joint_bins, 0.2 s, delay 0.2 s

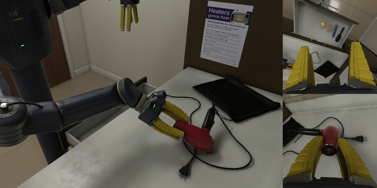R joints 69 30 -87 91 30 -69 -59, 814 -138 972, 88 5 -47, -12 -94 -31, 40. L joints 110 54 -91 124 -112 118 -143, 454 270 1176, 0 0 -100, -11 99 0, 110. Camera 880 -696 1486, -30 77 -56, 94 35 -2

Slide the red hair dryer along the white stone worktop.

126 131 129 135 128 124 130 72 128 128 128 128 128 128 128 255
